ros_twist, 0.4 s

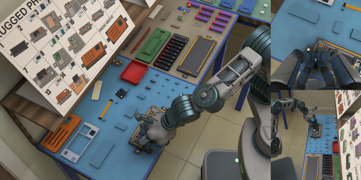R 526 52 48, 50 -1 -86, -62 -69 -36, 4, tips 0 -9 157, 10 0 158, 0 14 158, -15 0 158. Base. Camera 434 551 1061, 12 -58 -81, -99 -10 -8

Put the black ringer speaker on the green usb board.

twist: {linear: {x: -0.091, y: 0.001, z: 0.053}, angular: {x: 0.00, y: 0.00, z: 0.00}}
gripper: {position: 0.000}
thumb: {thumb_x: 0.000, thumb_y: 0.000, thumb_z: 0.000}
index: {index_x: 0.000, index_y: 0.000, index_z: 0.000}
middle: {middle_x: 0.000, middle_y: 0.000, middle_z: 0.000}
ring: {ring_x: 0.000, ring_y: 0.000, ring_z: 0.000}
cmd_vel: {linear: {x: 0.000, y: 0.000}, angular: {z: 0.000}}
